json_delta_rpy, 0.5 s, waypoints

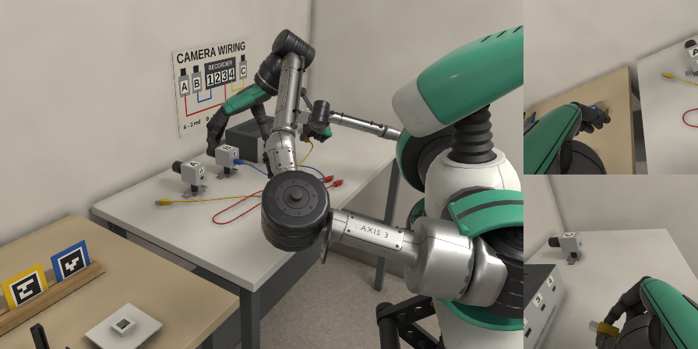R 397 -642 108, 52 -38 -76, -59 -81 0, 3, tips 17 33 124, 16 59 125, 7 45 65, -10 42 58, -21 41 53. L 491 -83 295, 0 0 -100, -100 0 0, 96, tips 15 12 123, 21 -106 124, 4 -106 125, -13 -107 122, -28 -104 102. Base. Camera 301 716 612, 16 -89 -43, -98 -18 0

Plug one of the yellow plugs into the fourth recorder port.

{"right": {"position": {"x": -0.6, "y": 1.0, "z": 1.1}, "rotation": {"roll": -0.1, "pitch": 0.0, "yaw": 0.0}, "grip": 0.00, "thumb": {"thumb_x": -1.0, "thumb_y": 4.1, "thumb_z": -1.0}, "index": {"index_x": 1.0, "index_y": -5.9, "index_z": -2.0}, "middle": {"middle_x": 0.0, "middle_y": 0.1, "middle_z": 0.1}, "ring": {"ring_x": -0.1, "ring_y": 0.0, "ring_z": 0.1}, "little": {"little_x": 0.0, "little_y": 0.0, "little_z": 0.8}}, "left": {"position": {"x": -0.8, "y": 1.1, "z": 0.5}, "rotation": {"roll": -0.1, "pitch": -0.1, "yaw": 0.0}}, "base": {"forward": -41.0, "left": -84.4, "turn_left": -6.0}}
